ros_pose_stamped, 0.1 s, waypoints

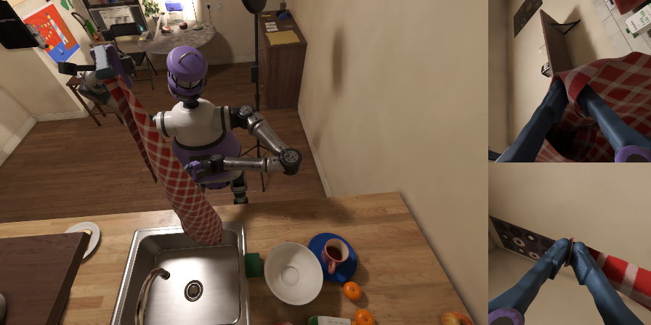R 554 11 812, 89 36 28, 26 10 -96, 1. L 415 -53 295, 57 -78 25, 47 6 -88, 2. Camera 925 241 1004, -63 -1 -78, 6 100 -6
right_pose: {position: {x: 0.5539, y: 0.0110, z: 0.8124}, orientation: {x: -0.499, y: 0.336, z: -0.446, w: 0.663}}
right_gripper: {position: 0.0012}
left_pose: {position: {x: 0.4153, y: -0.0531, z: 0.2952}, orientation: {x: -0.060, y: 0.610, z: -0.682, w: 0.399}}
left_gripper: {position: 0.0017}

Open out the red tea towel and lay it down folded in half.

right_pose: {position: {x: 0.5540, y: 0.0113, z: 0.8122}, orientation: {x: -0.499, y: 0.337, z: -0.445, w: 0.663}}
right_gripper: {position: 0.0000}
left_pose: {position: {x: 0.4164, y: -0.0521, z: 0.2949}, orientation: {x: -0.060, y: 0.610, z: -0.682, w: 0.399}}
left_gripper: {position: 0.0000}
